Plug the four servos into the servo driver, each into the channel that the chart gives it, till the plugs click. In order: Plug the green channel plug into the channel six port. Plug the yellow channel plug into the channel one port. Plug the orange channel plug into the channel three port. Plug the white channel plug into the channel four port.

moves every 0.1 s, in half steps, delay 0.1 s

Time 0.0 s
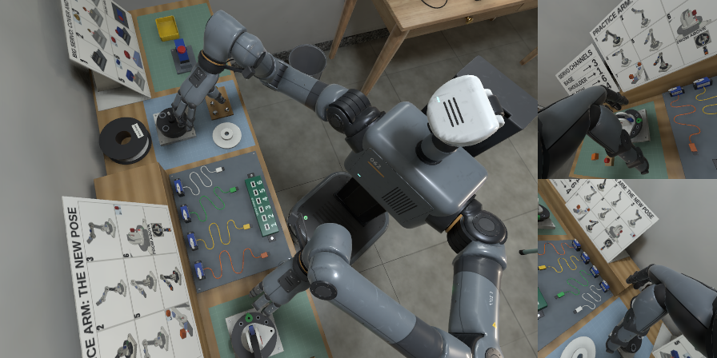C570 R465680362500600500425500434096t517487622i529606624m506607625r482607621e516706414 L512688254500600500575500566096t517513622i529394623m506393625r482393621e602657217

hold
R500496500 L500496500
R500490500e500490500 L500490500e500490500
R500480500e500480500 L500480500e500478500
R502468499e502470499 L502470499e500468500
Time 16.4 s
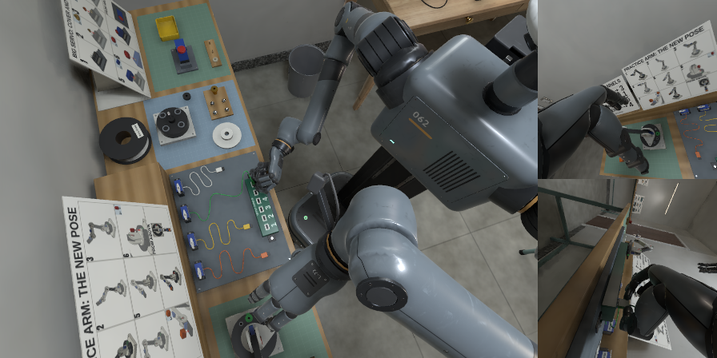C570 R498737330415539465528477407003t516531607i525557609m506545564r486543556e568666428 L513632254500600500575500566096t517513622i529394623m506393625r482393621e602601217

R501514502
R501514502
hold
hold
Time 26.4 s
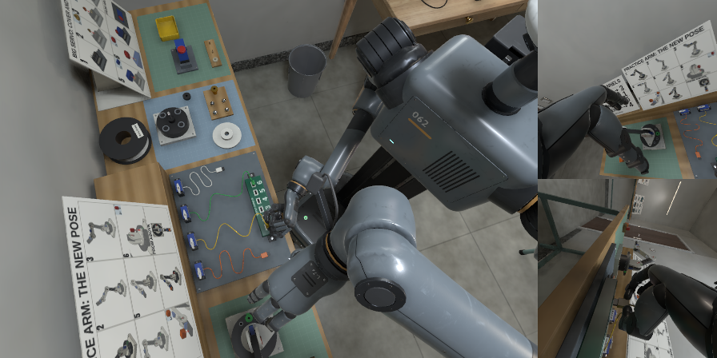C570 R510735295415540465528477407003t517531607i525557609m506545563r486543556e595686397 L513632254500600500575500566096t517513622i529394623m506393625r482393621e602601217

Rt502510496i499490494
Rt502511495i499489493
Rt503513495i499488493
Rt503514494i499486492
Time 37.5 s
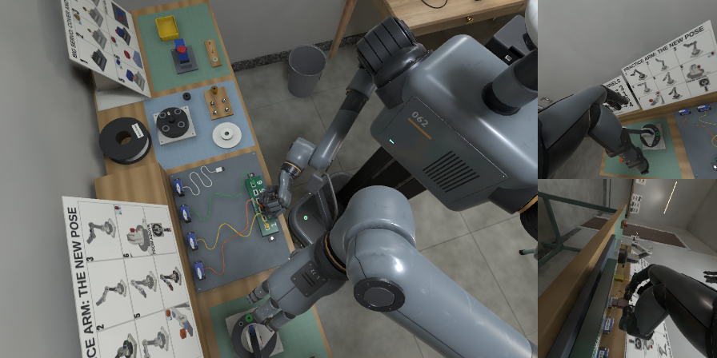C570 R505733309416541464527475407003t517531608i525557609m506545563r486543556e589680410 L512632254500600500575500566096t517513622i529394623m506393625r482393621e602601217

hold
hold
R498506501
R498512501503500501500
R500510500
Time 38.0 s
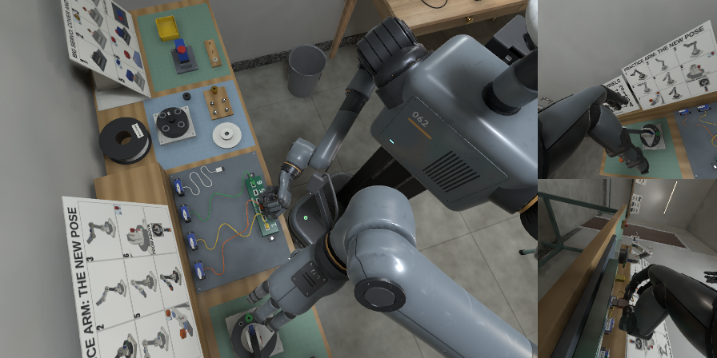C570 R505734309416541464528475407003t517531608i525557609m506545563r486543556e589680409 L512632254500600500575500566096t517513622i529394623m506393625r482393621e602601217

hold
Rt502508497
Rt502510496i499490493
Rt502511495i499489492
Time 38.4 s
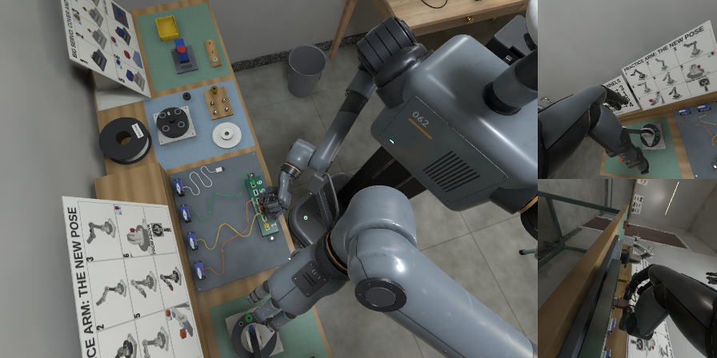C570 R505735309416540465528477407003t517531608i525557609m506545563r486543556e589681409 L513632254500600500575500566096t517513622i529394623m506393625r482393621e602601217

Rt503513494i499487491
Rt503515494i499486491
Rt503516493i499485490
hold
R500508500i499484489
R500514500
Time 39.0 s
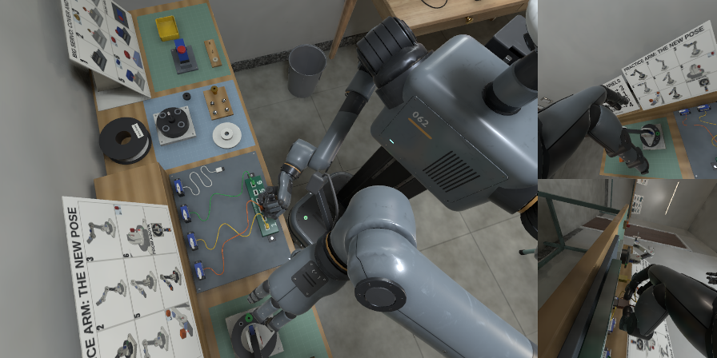C570 R505735309416540465528477407003t517531608i525557609m506545563r486543556e589681409 L513632254500600500575500566096t517513622i529394623m506393625r482393621e602601217

R500516500
R501516502
R501516502
R498516501
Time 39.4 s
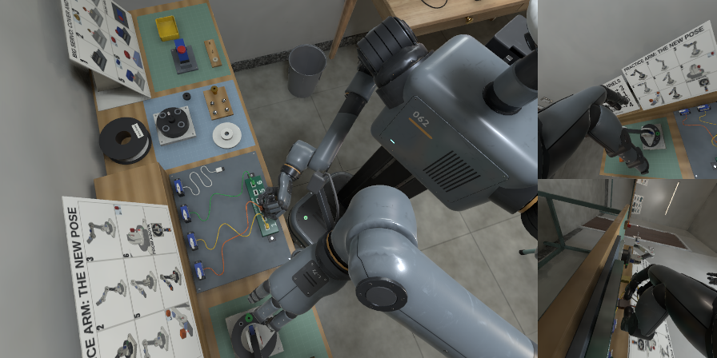C570 R505737309415540465528476407002t514532607i525557609m506545563r486543556e589681408 L513632254500600500575500566096t517513622i529394623m506393625r482393621e602601217

R498514501
hold
R500512500t507515493
hold
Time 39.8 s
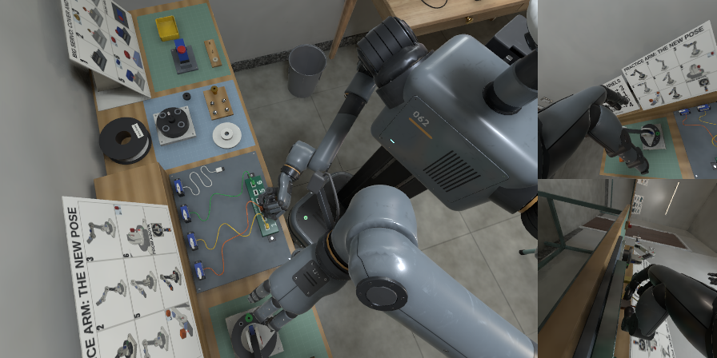C570 R505738309415540465528476407002t514532607i525556609m506545563r486543556e588682408 L513632254500600500575500566096t517513622i529394623m506393625r482393621e602601217

hold
R501508502t504508497i499492495
R501502502t499500500i500499500
R503496503t500499500i500501500
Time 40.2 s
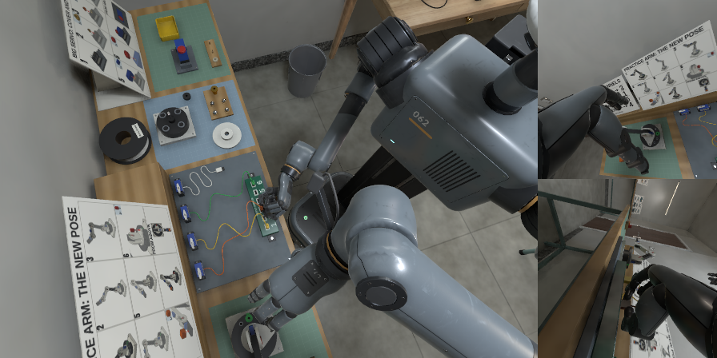C570 R506738309415540465528476407002t514532607i525556609m506545563r486543556e588682408 L513632254500600500575500566096t517513622i529394623m506393625r482393621e602601217

R508488503
R512470503t500499500
R512456503500498500500t501500500m500500501
R511454504502498495500t502495500i501507500m500499505r500499505
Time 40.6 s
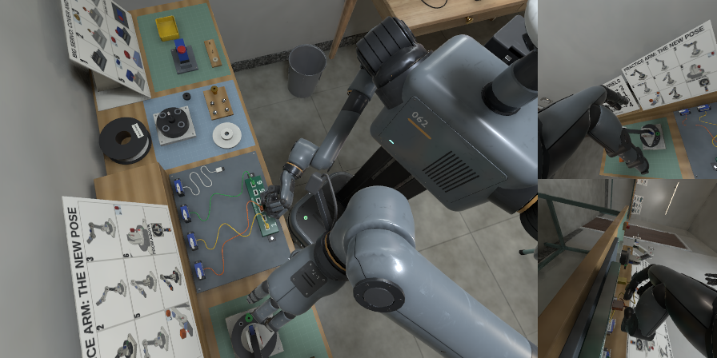C570 R507734310416541465528477407004t514531607i525557609m506545563r486543556e591680409 L512632254500600500575500566096t517513622i529394623m506393625r482393621e602601217

R505456502505500487500t502491501i501511500m500498507r500497506
R497458503509500476500t502494501m500498508r500498507
R487458506511500469500t502497500m500500506r500499505
R475468513513500464500m500501505r500500504e458498523
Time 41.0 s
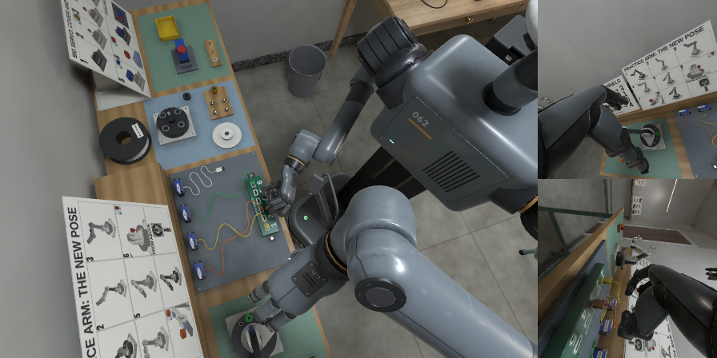C570 R508725310422553467526478406015t516524608i526567609m506542571r487540563e592676413 L513632254500600500575500566096t517513622i529394623m506393625r482393621e602601217

R465480520515500463500
R458490525513500464500
R449496528513500464500r500500501
R444500533513500464500
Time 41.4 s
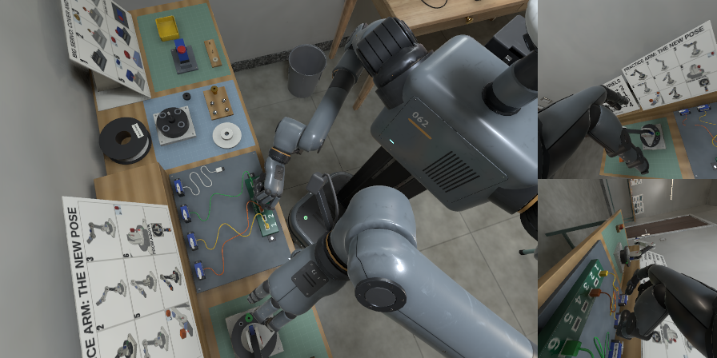C570 R501722315439575473520481404016t517524608i526568609m506544575r487540566e579675419 L513632254500600500575500566096t517513622i529394623m506393625r482393621e602601217

R440502537515500463500
R438504542515500463500
R438502544515500463500e392440518
R438502544513500464500e407446505
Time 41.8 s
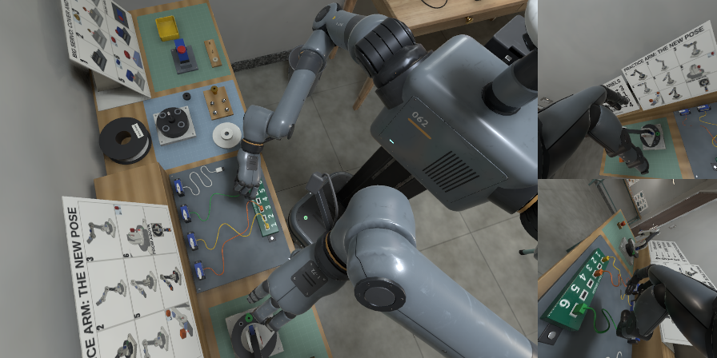C570 R488723324462591482516487402016t517524608i526568609m506544575r487540567e553666426 L512632254500600500575500566096t517513622i529394623m506393625r482393621e602601217

R442502542512500462500e419456494
R445506543514500461500e430470484
R448514542515500463500
R451526538513500464500
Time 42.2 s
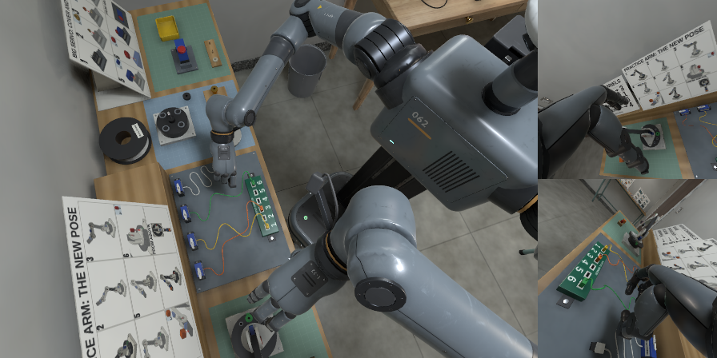C570 R476724334489599492513493401016t517524608i526568609m506544575r487540567e536657426 L512632254500600500575500566096t517513622i529394623m506393625r482393621e602601217

R455534532513500464500
R462540527514500461500
R469544524515500463500
R477544518514500466500
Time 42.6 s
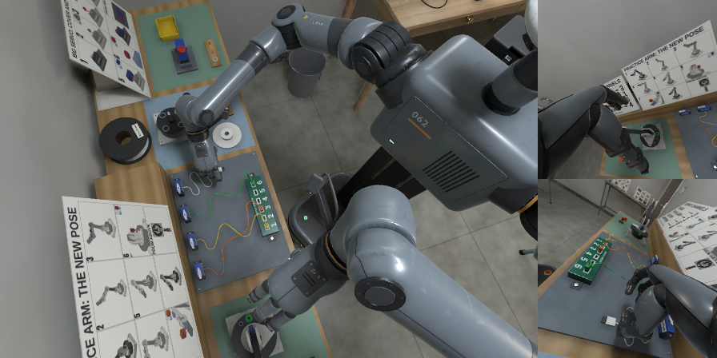C570 R468732341517599501512499401016t517524608i526568609m506544575r487540567e523659416 L512632254500600500575500566096t517513622i529394623m506393625r482393621e602601217

R485542511514500466500
R493538505511500471500
R498532501507500482500
R500526500505500491500
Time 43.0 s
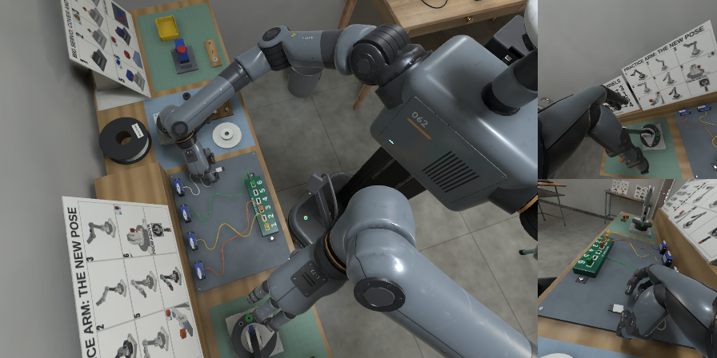C570 R466741343539591509513505401016t517524608i526568609m506544575r487540567e514664402 L512632254500600500575500566096t517513622i529394623m506393625r482393621e602601217

R503518501
R501510502
hold
hold
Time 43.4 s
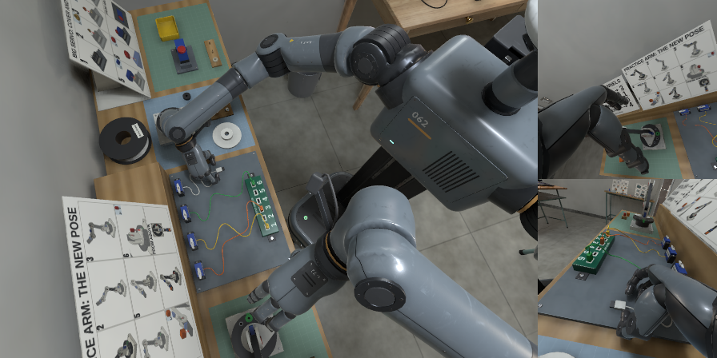C570 R466744344541590511513506401016t517524608i526568609m506544575r487540567e513666398 L512632254500600500575500566096t517513622i529394623m506393625r482393621e602601217

hold
R504506500
R507512501
R505514502
R503512501
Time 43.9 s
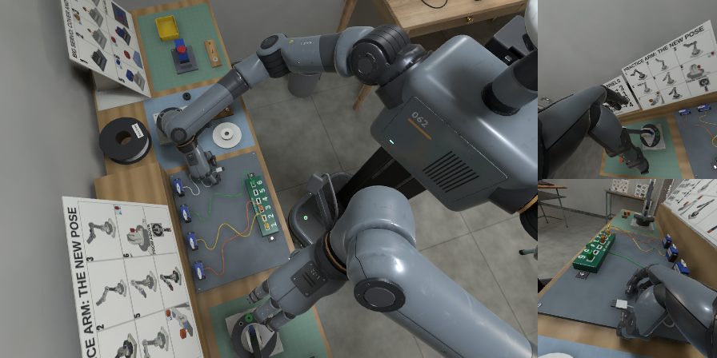C570 R467746344541591511513506401016t517524608i526568609m506544575r487540567e514667398 L512632254500600500575500566096t517513622i529394623m506393625r482393621e602601217

R502508499
R500504500
R500502500
Rt500505500i500495500
hold
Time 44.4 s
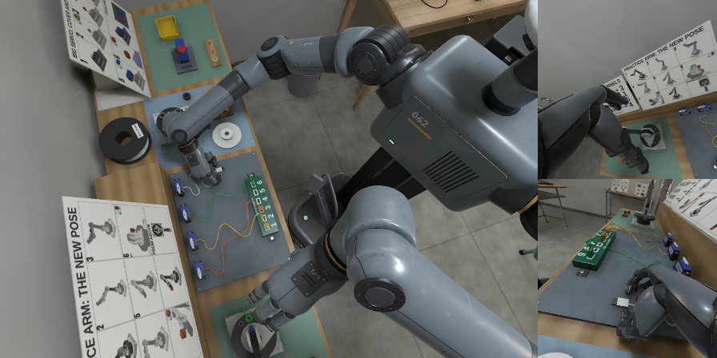C570 R467747344541591511513506401016t517524607i526568609m506544575r487540567e514668398 L512632254500600500575500566096t517513622i529394623m506393625r482393621e602601217

Ri500495500
Ri500495500
Ri500495500
Rt500502501i500495500
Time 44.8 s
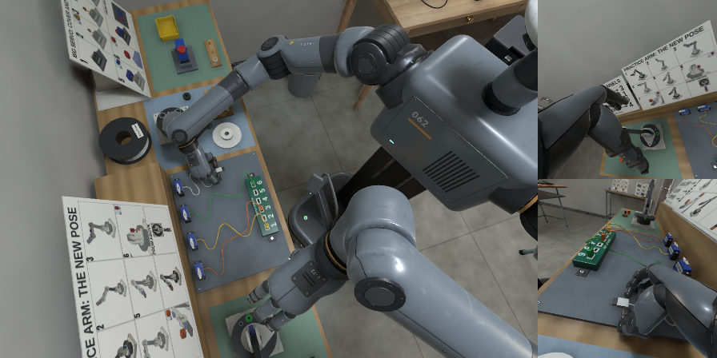C570 R467747344541591511513506401008t518528607i525562609m506544575r487540567e514668398 L512632254500600500575500566096t517513622i529394623m506393625r482393621e602601217

Rt500503501i500495500
Rt499503501i499495500
Rt500501499i500497498
Rt500507497i499493495m500500498r500500498
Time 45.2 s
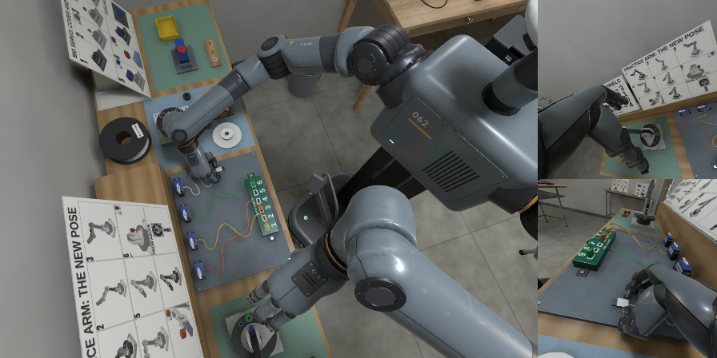C570 R467747344541591511513506401004t518530608i525557610m506544575r487540567e514668398 L513632254500600500575500566096t517513622i529394623m506393625r482393621e602601217

Rt501514493i499488491m500500497r500500497
R500500500t502515493i499487491
R500496500t502516493i499485491m500500497r500500497
R500488500497500503500t502514495i499487492m500500497r500500497
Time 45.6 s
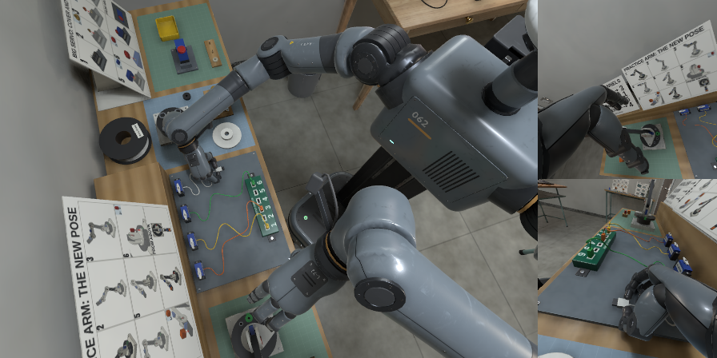C570 R467747344541591511513506401003t517531607i525556609m506544572r487540564e514668398 L512632254500600500575500566096t517513622i529394623m506393625r482393621e602601217

R500478500496500511500t502509497i499491495m500500497
R502468499493502520500t502507498i499493496m500500497r500500497
R504458498490502528500m500500497
R508448494487500532500t502508497i499492495m500500497r500500497
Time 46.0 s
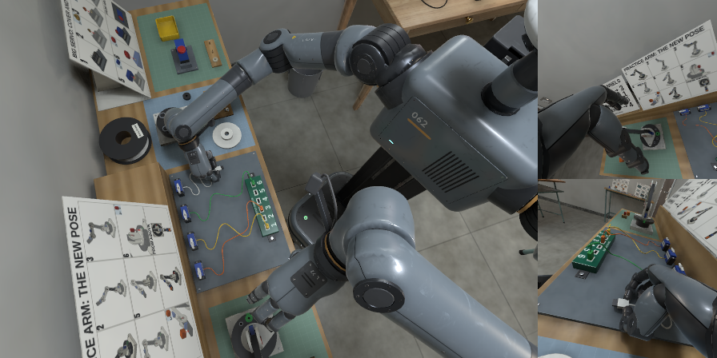C570 R467743343534594508512504401003t517531607i525556609m506544569r487540561e516666404 L512632254500600500575500566096t517513622i529394623m506393625r482393621e602601217

R514442487486500534500m500500497r500501497
R520438481485500537500m500500497e543460564
R524438474485500535500t502509496i499490494m500501498r500501499
R529440470486500534500t502511495i499489493r500501499
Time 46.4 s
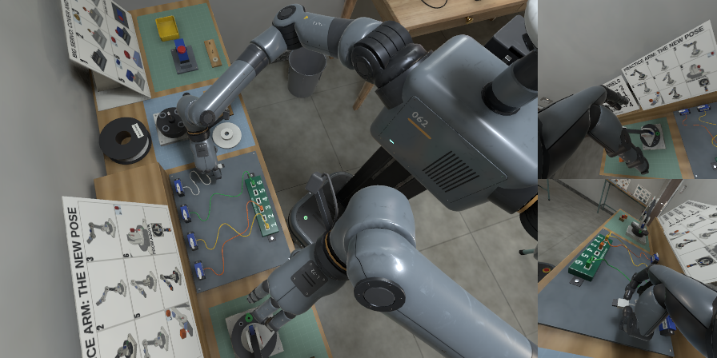C570 R469731341508600499511498401003t517531607i525556609m506544565r487541557e525658418 L512632254500600500575500566096t517513622i529394623m506393625r482393621e602601217

R533446466486502534500t503513494i499487492r500502499
R537456464486502534500t503514494i499486491
R541472463486500534500t503516493i499485490
R544484461487500536500
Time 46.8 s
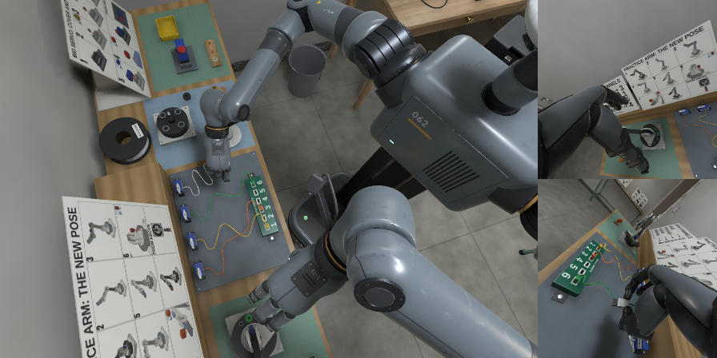C570 R475719333482598489512491401003t517531607i525556609m506545564r486543556e535653427 L512632254500600500575500566096t517513622i529394623m506393625r482393621e602601217

R549490462486500534500
R551492463485500535500t503514494i499486491
R554496464485500537500t503516493i499485490
R556500467487502536500
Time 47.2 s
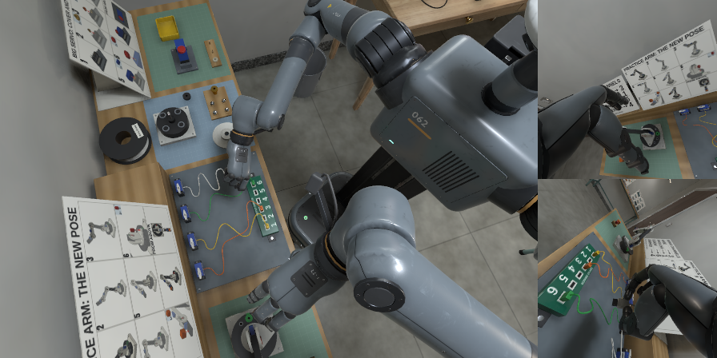C570 R484716325458588479515484402003t517531607i525556609m506545564r486543556e549659429 L512632254500600500575500566096t517513622i529394623m506393625r482393621e602601217

R554504473487502536500
R551516476487500536500t503511495i499488493m500500499
R546530480487500536500t502510496i499490494
R542542486487500536500t502507497i499492495
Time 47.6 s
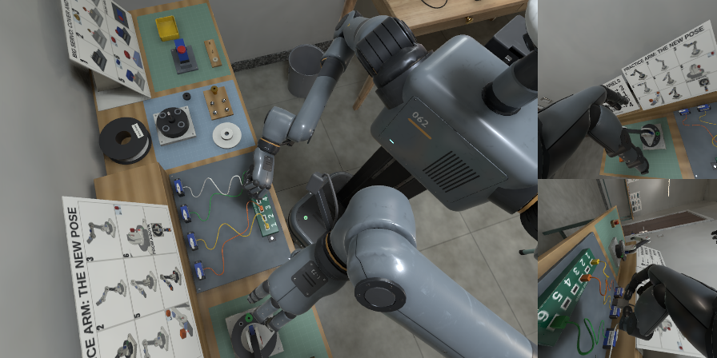C570 R495717318436572472519479404003t517531607i525556609m506545564r486543556e572671424 L513632254500600500575500566096t517513622i529394623m506393625r482393621e602601217

R534548492487500536500
R524548496488500533500
R515544500489500529500
R510540502491500519500i499492496
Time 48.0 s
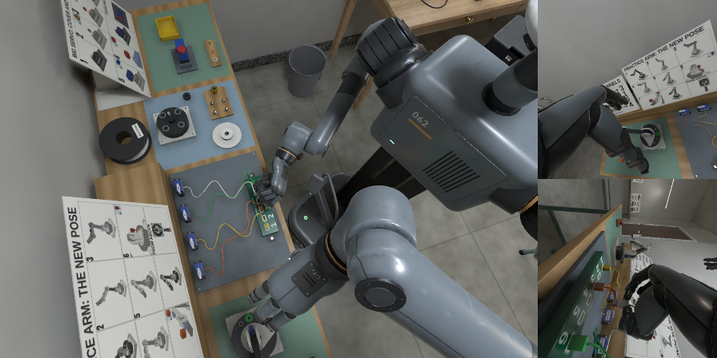C570 R502725316420549466525476406003t517531607i525556609m506545563r486543556e587674417 L513632254500600500575500566096t517513622i529394623m506393625r482393621e602601217

R503534501496500511500
R498526501t502508497i499492495
R498516501t502507497
R500508500
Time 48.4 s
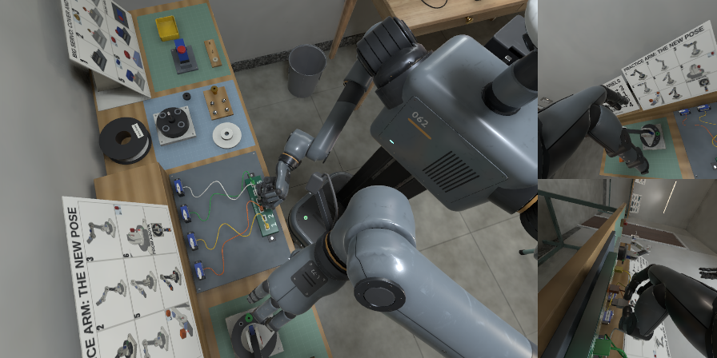C570 R503732316415540464527475407003t517531607i525556609m506545563r486543556e587677415 L512632254500600500575500566096t517513622i529394623m506393625r482393621e602601217

hold
hold
hold
R498508501503500503500
R497514503508500503500
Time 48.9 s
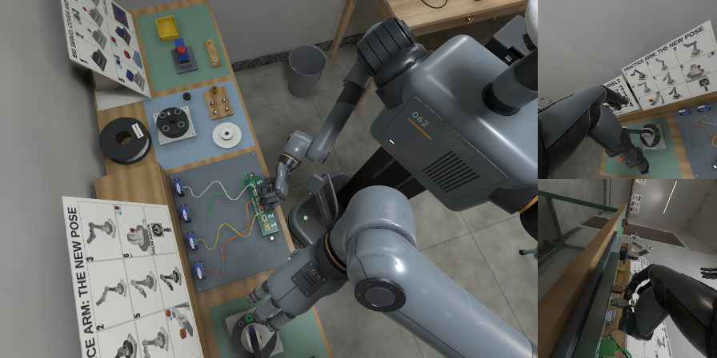C570 R503734316416540465527475407003t517531607i525556609m506545563r486543556e587677415 L512632254500600500575500566096t517513622i529394623m506393625r482393621e602601217

R499512503506500504500
R502506499503500501500
Rt502509497i499491495
Rt502511496i499490494
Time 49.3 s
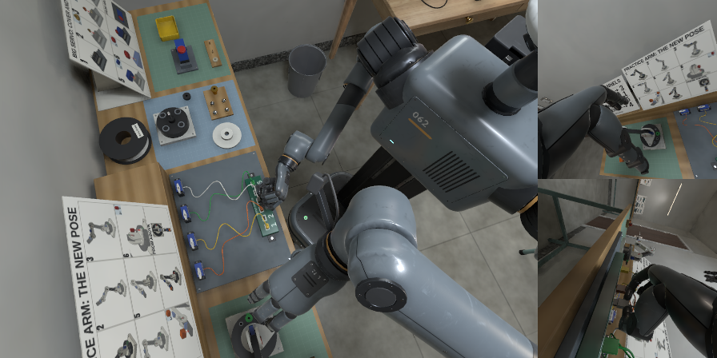C570 R503735316415539466528479406003t517531607i525556609m506545563r486543556e588678414 L513632254500600500575500566096t517513622i529394623m506393625r482393621e602601217

Rt503512495i499489493
Rt503514494i499487492
Rt503515493i499486491
Rt504516493i499485491
R498506501500498500500
